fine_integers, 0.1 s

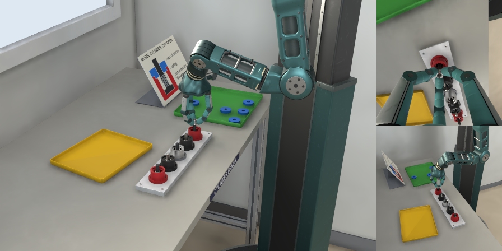R 165 -208 897, 0 1 -100, 32 95 1, 10, tips 0 -12 152, 12 7 152, -11 7 152. Base. Camera 1043 892 1576, -55 -71 -45, -79 61 1
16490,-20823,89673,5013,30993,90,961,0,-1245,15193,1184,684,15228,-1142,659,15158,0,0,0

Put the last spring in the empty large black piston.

16488,-20825,88467,5020,30990,71,0,0,-461,14786,84,-16,14528,-168,132,14576,7,3,2
